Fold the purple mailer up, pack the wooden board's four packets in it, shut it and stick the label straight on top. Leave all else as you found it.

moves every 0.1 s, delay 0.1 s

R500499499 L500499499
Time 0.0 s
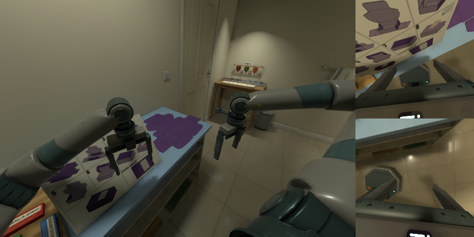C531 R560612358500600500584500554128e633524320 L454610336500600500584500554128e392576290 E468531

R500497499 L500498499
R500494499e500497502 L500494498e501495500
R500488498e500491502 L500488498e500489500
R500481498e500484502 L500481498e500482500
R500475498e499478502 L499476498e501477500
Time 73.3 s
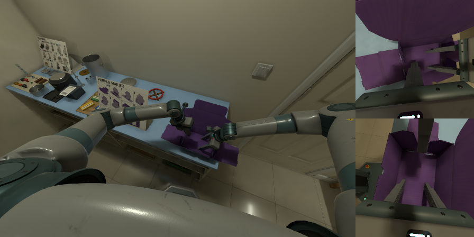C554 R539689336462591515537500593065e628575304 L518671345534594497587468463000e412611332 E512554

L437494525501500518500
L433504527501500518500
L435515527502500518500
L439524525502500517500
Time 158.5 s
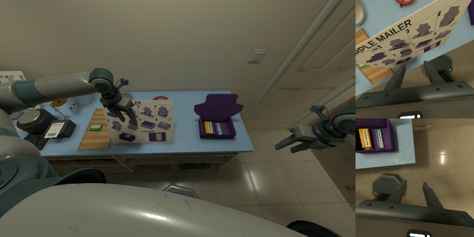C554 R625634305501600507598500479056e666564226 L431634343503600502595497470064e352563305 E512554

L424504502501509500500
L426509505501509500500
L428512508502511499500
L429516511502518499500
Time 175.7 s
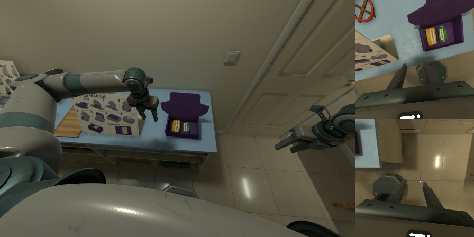C554 R624635305501600507598501479056e665564227 L461633347500600507598501480056e375570332 E512554

B502490502
hold
hold
hold
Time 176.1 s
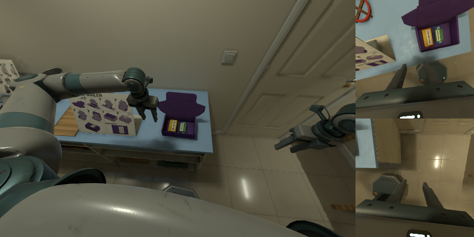C554 R624634305501600507598500479056e665564227 L461634347501600507598501480056e376570332 E512554

hold
L502499499500501500500
hold
hold
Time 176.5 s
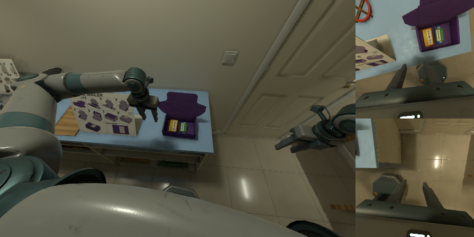C554 R625634305501600507598500479056e666564226 L462634347501600507598501480056e377570332 E512554

hold
R482493513 L499500516500504499500
R466489527 L501501532500509498500
R453486539501497501500 L503502542500519497500
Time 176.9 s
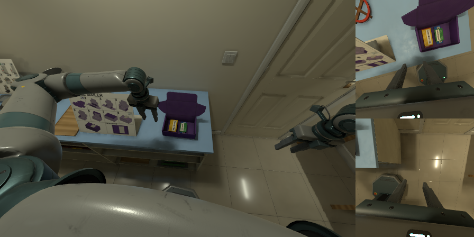C554 R624634306501600507598500478056e666564228 L462634348501600507598500479056e377570332 E512554

R449485543501494501500 L503502541500528495500
R448485543503487503500 L503501538501535494500
R446484542505479505500 L502500535501537494500
R446484541506474506500 L501500534501538494500
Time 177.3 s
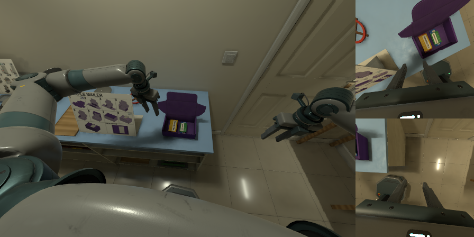C554 R609630318499600508599502484056e661574247 L463635361507600505589496454056e377570332 E512554

R446484542506472507500 L502500534501538494500
R446486543506471507500 L502501535501538493500
R447487543507471508500 L502501535501538493500
R447489543507471508500 L502501534501538493500e515499511
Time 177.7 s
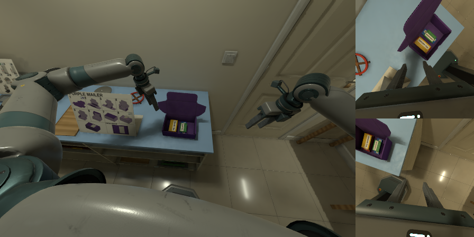C554 R592625333489599512599509515056e655579264 L464635373515599500561491421056e378569333 E512554

R447490543507471508500 L502501534501538493500
R447491544507471507500 L502501534501538493500
R447492544507471507500 L502501534501537494500
R447493544507472507500e465504546 L502501528501531495500
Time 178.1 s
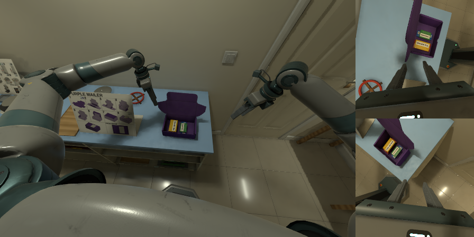C554 R574622347476596513587515547056e646583279 L465636384521597492522487403056e383570336 E512554

R447493544507472507500 L502500521502524496500
R448494544507472507500 L501500512502515497500
R448495543507471508500 L500499506501508499500
R447495543507471508500
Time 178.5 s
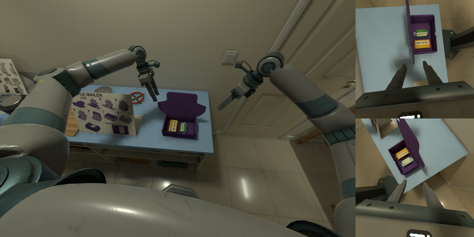C554 R557620361465593510566517573056e634584294 L465636392523596486491488401056e390570340 E512554

R447494544507471508500
R447492544507472507500
R449493542507473507500
R457493535506477506500
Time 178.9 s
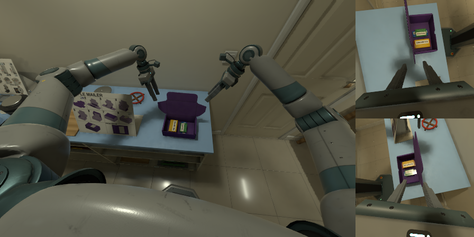C554 R540618376455589502537517591056e618583308 L465636393523596485488488401056e391570340 E512554

R467495527505482505500
R480496516504489503500
R490498508
hold
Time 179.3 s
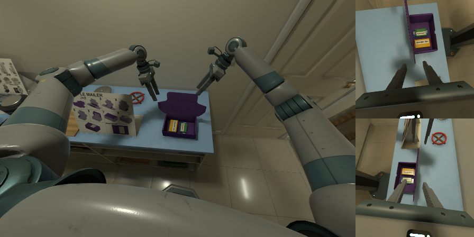C554 R528617386450586495514513598056e604580317 L465636392523596485488488401056e391570340 E512554

hold
hold
hold
hold
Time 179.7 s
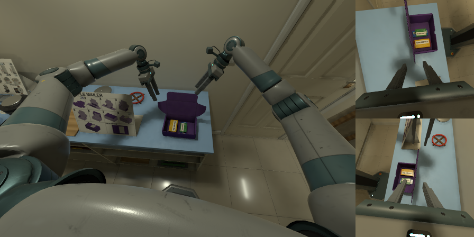C554 R527617387450586496512512598056e602580318 L465636392523596485488488401056e391570340 E512554

hold
R502499498 L502499498
R503499498 L503498498
hold
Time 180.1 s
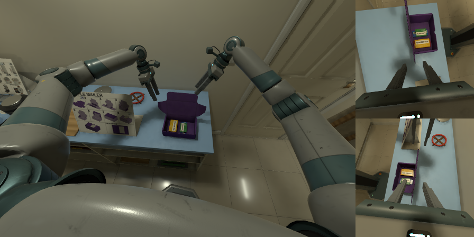C554 R527617387450586496513512598056e602580318 L465636392523596485488488401056e391570340 E512554

L502498498
hold
hold
hold
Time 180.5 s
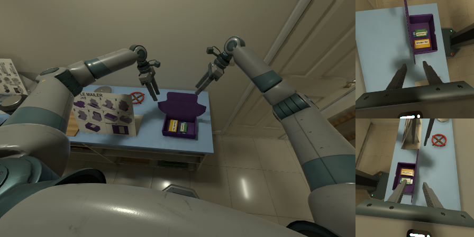C554 R527617387450586496513512598056e603580318 L466636392523596485488488401056e391570340 E512554

R494510497500499500493 L503510496501501500494
R486522496501499500490 L505522494501501500490
R479533496 L507532493
R478534496 L507534493
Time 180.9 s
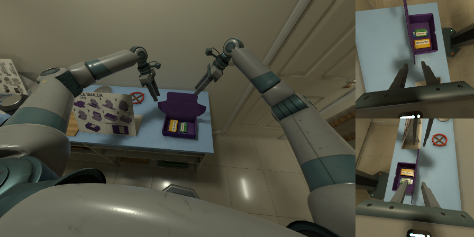C554 R525620387450586496512512599046e601582318 L466639392523596486488488401046e391572340 E512554

R484525497 L507530494e507513500
R491513497501500500460 L505523494
R498503498501500500460 L504514496
R501500498501500500483
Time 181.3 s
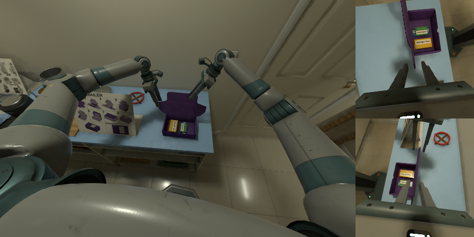C554 R519629386450586496512511599016e598587317 L469649390523596486487488402046e393576339 E512554

hold
L501499499500500500460
L501499499500500500460
L501499498500500500474
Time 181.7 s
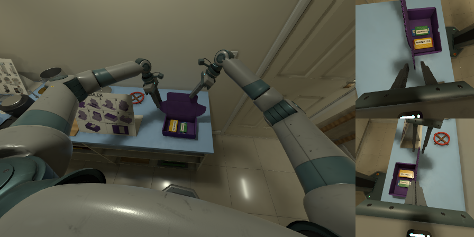C554 R519629386450586497512511599002e598587317 L469651390523596486487488401026e393577340 E512554

hold
hold
hold
R501500498502500500500
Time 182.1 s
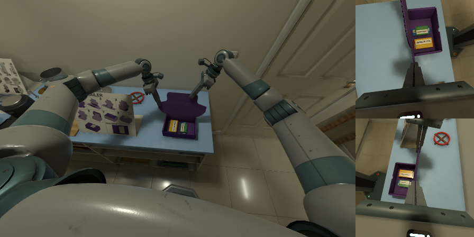C554 R519629386450586497512511599002e598587317 L469651390523596486487489401002e393577339 E512554

R500500495512500499500
R500501491524500497500e531514479
R499502487534500496500
R500504485541500495500e544524463 L501498498
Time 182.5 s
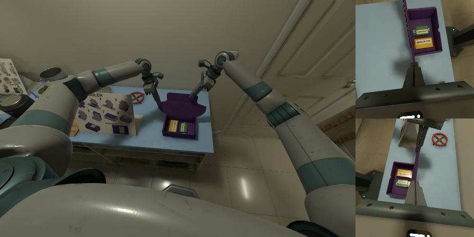C554 R519629385451587506512500599002e603589314 L469651390523596486488488401002e393577339 E512554

R499506484545500495500e541529459
R499508485546500495500
R498511486545500495500
R498512487543500496500
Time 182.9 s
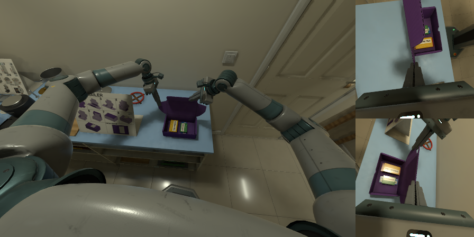C554 R519630381456577546510453588002e616597303 L469651390523596486488488401002e393577340 E512554

R498513488542500496500
R498513490540499496500
R497513491539499496500
R498512493537500496500
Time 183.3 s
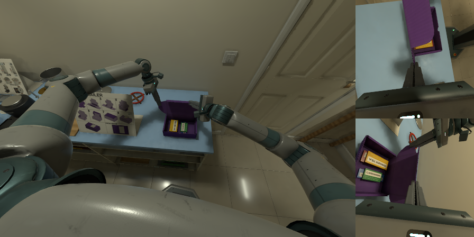C554 R519633378459548578507417555002e619616285 L469651390523596486488488401002e393577340 E512554

R498512494535500496500
R498511494532500496500
R498506495516500498500
R499499497496501500500
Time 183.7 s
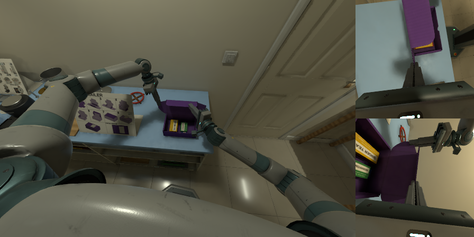C554 R518637376460514591503401517002e613635264 L469651390522596486488489401002e393577340 E512554

R499493499478500502500
R500490501470500504515
R500489503466500505508
R500488504463500505500
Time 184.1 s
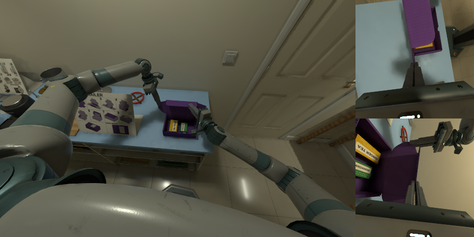C554 R518636376461526588503404529017e616629271 L469651390523596486488489401002e393577340 E512554

R501487504461499504534
R501488503464499504500
R505489502469499503529
R522490497474500501500
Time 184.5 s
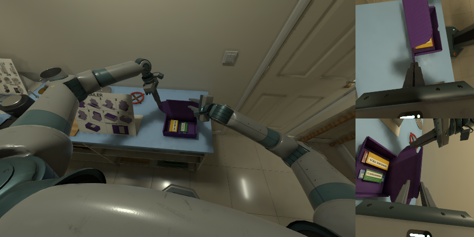C554 R518633378459557571508424565044e619611289 L469651390523596486487489401002e393577340 E512554

R540491494475501498503
R553496492468503494500
R556500495460504492500
R549506501457504491500
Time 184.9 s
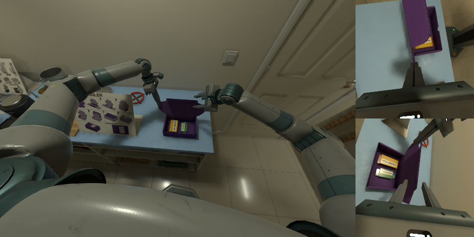C554 R528631378460576551509447585050e624597296 L469651390523596486487488401002e393577340 E512554

R541510507457504491500
R532512510461503492500
R524511511468503493505
R516508507477502495500
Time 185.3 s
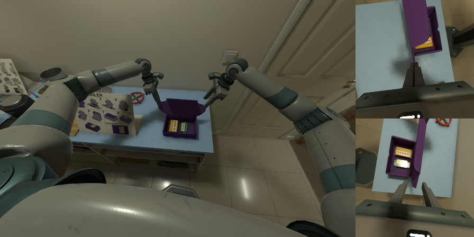C554 R541634379469594517510485598050e618583308 L469651390523596486487488401002e392577340 E512554

R510505504487502497497
R506502500494501498500
hold
hold
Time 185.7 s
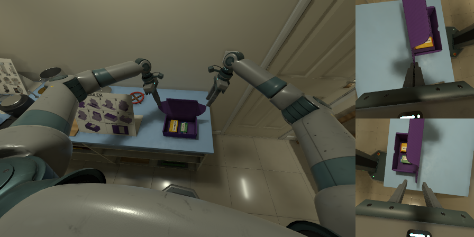C554 R547637382474596492512511599052e610579314 L469651389523596486487488401002e393577339 E512554

hold
hold
hold
R497513500500498500496
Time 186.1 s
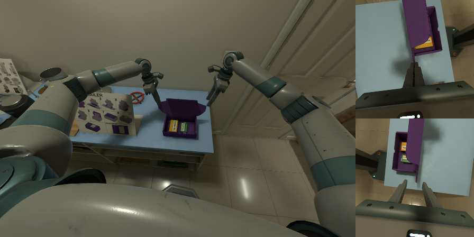C554 R547637382475596492512511599052e609579315 L469651390523596486487488401002e393577340 E512554

R494526501500497500494
R490538502499495501500
R489538503500495501500
R492528501
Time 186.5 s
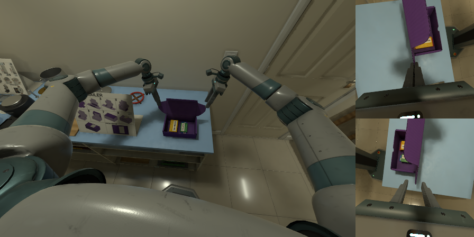C554 R546644383475596491509512599046e606582315 L469651390523596486487489401002e393577340 E512554

R496514500501498500460
R499504499501500500460
R501500498500500500483
hold
